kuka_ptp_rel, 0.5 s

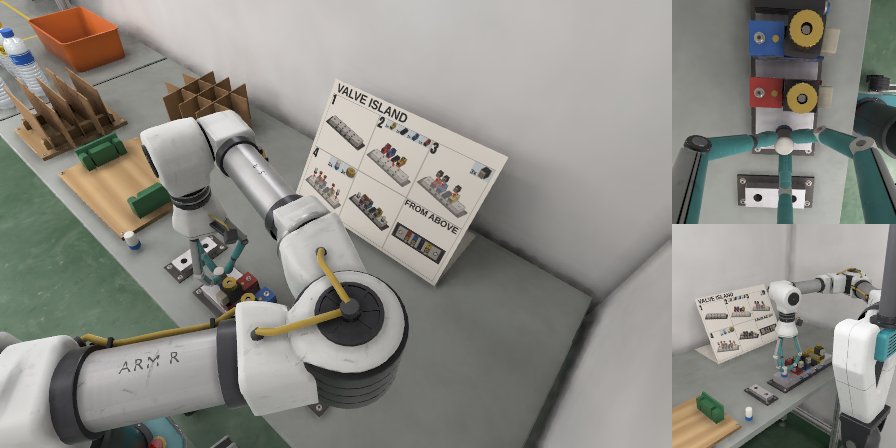R joints 96 44 -92 120 -89 89 104, 394 -96 73, 0 0 -100, -88 47 0, 16, tips 0 -14 198, 13 6 199, -11 8 199. Torso joints 321. Base. Camera 215 -532 696, 51 42 -75, 65 -76 2

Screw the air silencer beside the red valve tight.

PTP_REL {A1 -0.19, A2 -0.12, A3 0.15, A4 -0.13, A5 0.11, A6 0.01, A7 7.19}
GRIP(15.3)
SET_index({index_x -0.1, index_y 1.0, index_z -0.1})
SET_middle({middle_x -0.1, middle_y -1.3, middle_z 0.0})
